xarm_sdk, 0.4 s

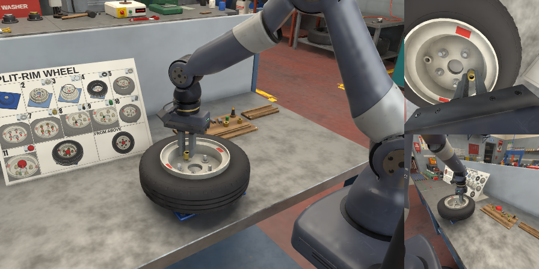R 469 254 92, 0 1 -100, 82 57 0, 16. Base. Camera -202 661 573, 73 -49 -48, -55 -83 2
arm.set_servo_cartesian([469.4, 254.4, 91.9, 179.8, -0.2, 125.1])
arm.set_gripper_position(126)
base.move(0.0, 0.0, 0.0)

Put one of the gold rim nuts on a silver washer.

arm.set_servo_cartesian([470.5, 253.6, 90.3, 180.3, 0.0, 73.0])
arm.set_gripper_position(0)
